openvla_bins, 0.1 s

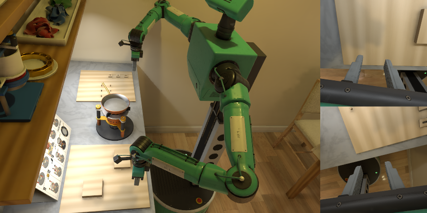R -165 -252 1476, -15 75 65, -7 -66 75, 44. L -101 315 1025, -14 75 64, 1 -65 76, 42. Base. Camera 1015, 14 -75 -65

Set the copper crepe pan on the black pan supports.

128 128 128 128 128 128 103 128 128 128 128 128 128 97 128 128 128
